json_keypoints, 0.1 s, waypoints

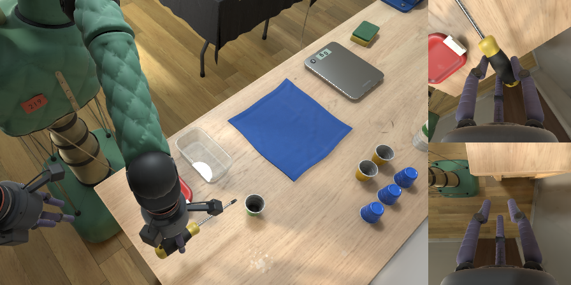R 579 -135 1032, 0 34 -94, 86 48 17, 36. L 754 25 980, 13 -3 -99, 99 -10 13, 44. Camera 962 -52 1690, -40 35 -84, 65 76 1
{"right": {"points": [579.6, -175.4, 1144.4, 554.8, -148.0, 1026.9, 603.4, -121.1, 1036.4]}, "left": {"points": [738.7, 28.4, 1098.9, 786.2, 21.6, 984.3, 722.7, 28.0, 975.7]}}

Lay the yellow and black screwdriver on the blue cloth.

{"right": {"points": [579.9, -176.6, 1143.9, 555.0, -148.3, 1026.5, 603.6, -121.7, 1036.1]}, "left": {"points": [739.0, 28.7, 1100.5, 779.0, 23.1, 984.9, 730.9, 27.3, 978.3]}}
